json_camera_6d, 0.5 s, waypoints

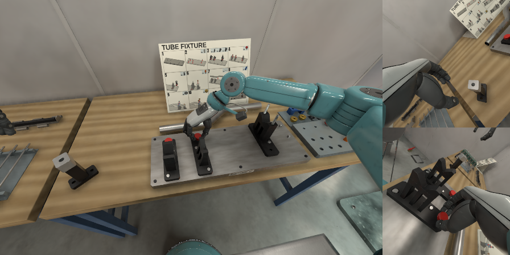R 24 31 536, 1 68 74, -99 13 -11, 21, tips 15 27 125, 22 62 126, 4 63 125. L -409 29 295, 0 66 75, 0 75 -66, 47, tips 15 -16 125, 24 -77 126, 6 -78 125. Base. Camera 1337, 0 -67 -75
{"right": {"position": [0.024, 0.031, 0.536], "rotation": [0.170, 0.724, -0.669, -0.985, 0.134, -0.106], "gripper": 0.021, "thumb": [0.015, 0.027, 0.125], "index": [0.022, 0.062, 0.126], "middle": [0.004, 0.063, 0.125]}, "left": {"position": [-0.409, 0.029, 0.295], "rotation": [1.000, 0.002, -0.004, -0.004, 0.748, -0.664], "gripper": 0.047, "thumb": [0.015, -0.016, 0.125], "index": [0.024, -0.077, 0.126], "middle": [0.006, -0.078, 0.125]}, "base": [0.000, 0.000, 0.000]}

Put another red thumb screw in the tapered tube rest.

{"right": {"position": [0.024, 0.031, 0.537], "rotation": [-0.117, 0.729, -0.675, -0.993, -0.074, 0.091], "gripper": 0.007, "thumb": [0.015, 0.033, 0.123], "index": [0.021, 0.057, 0.124], "middle": [0.004, 0.062, 0.125]}, "left": {"position": [-0.409, 0.029, 0.295], "rotation": [1.000, 0.002, -0.005, -0.004, 0.748, -0.664], "gripper": 0.047, "thumb": [0.015, -0.015, 0.125], "index": [0.024, -0.077, 0.126], "middle": [0.006, -0.078, 0.125]}, "base": [0.000, 0.000, 0.000]}
